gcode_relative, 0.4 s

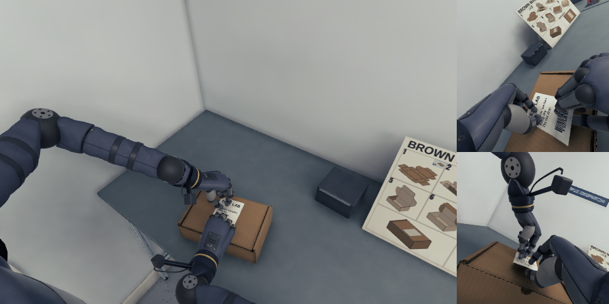R 462 6 951, 66 23 -72, 74 -3 67, 2, tips 14 33 124, 16 57 125, 6 44 71, -10 40 62, -21 40 57. L 532 29 942, 0 -10 -99, -77 63 -7, 0, tips 18 -36 124, 16 -57 126, 6 -43 74, -10 -40 66, -21 -39 60. Base. Camera 114 -277 1655, 61 39 -69, 46 -88 -9

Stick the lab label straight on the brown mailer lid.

T1 G91 G1 X-16.0 Y-2.0 Z0.5 A0.0 B0.0 C0.0 S2.2
T1 M100 (thumb) 1.3 -0.3 -1.3
T2 G91 G1 X0.2 Y-0.7 Z0.2 A0.0 B0.0 C0.0 S0.3
T2 M100 (thumb) -1.8 0.3 -0.4
M100 (base) 0.1 0.0 0.0
